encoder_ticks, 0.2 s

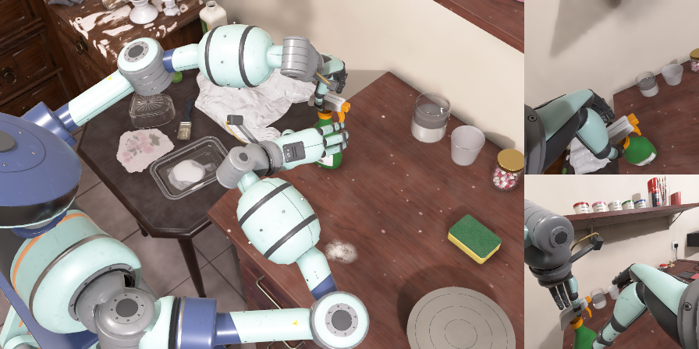R joints 79 42 -61 132 -153 101 -56, 562 -127 264, 65 43 -62, 68 -69 23, 96, tips 15 -12 123, 21 106 124, 4 106 125, -13 107 122. L joints 104 -3 -84 54 62 -91 70, 681 -50 221, -1 1 -100, -96 -27 0, 50, tips 15 -14 124, 21 -80 126, 4 -79 125, -12 -80 122. Torso joints 380. Camera -22 -776 1286, 34 50 -80, 76 -64 -7
2951,2524,1359,3553,304,3201,1409,96,15,-12,123,21,106,124,4,106,125,-13,107,122,3227,2014,1093,2662,2754,1017,2846,50,15,-14,124,21,-80,126,4,-79,125,-12,-80,122,380

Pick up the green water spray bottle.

2951,2524,1359,3554,303,3202,1409,96,15,-12,123,21,106,124,4,106,125,-13,107,122,3217,2019,1090,2673,2747,1021,2854,42,15,-18,124,21,-75,126,4,-74,125,-12,-75,122,380
